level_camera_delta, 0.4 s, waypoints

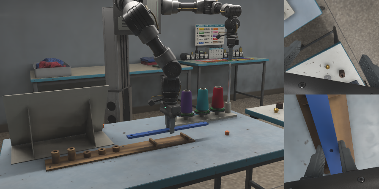R 116 423 1144, 0 100 0, -39 0 92, 26. L 570 162 1763, 0 100 0, 35 0 94, 110. Camera 485, 0 22 98, 100 2 0

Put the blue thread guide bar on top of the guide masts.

R587396559500500500475 L500500500500500500500
